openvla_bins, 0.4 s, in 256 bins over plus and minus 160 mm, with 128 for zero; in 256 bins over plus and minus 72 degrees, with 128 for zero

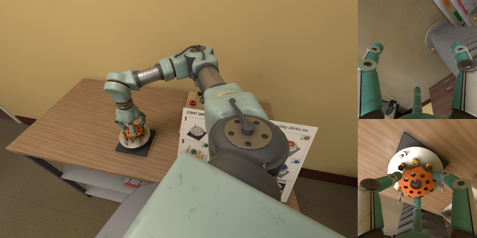R -200 48 680, 0 67 74, 98 16 -14, 71, tips 0 -44 146, 38 21 147, -38 22 147. L -427 280 75, 0 67 74, 53 -63 57, 142, tips 0 82 147, 71 -41 147, -71 -41 147. Base. Head -58 48. Camera 628, 0 -67 -74

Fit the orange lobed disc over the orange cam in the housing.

127 130 129 128 128 128 101 128 128 128 128 128 128 128 128 128 128 128 128 128 128 128 255 128 128 128 128 128 128 128 128 128 128 128 128 128 128
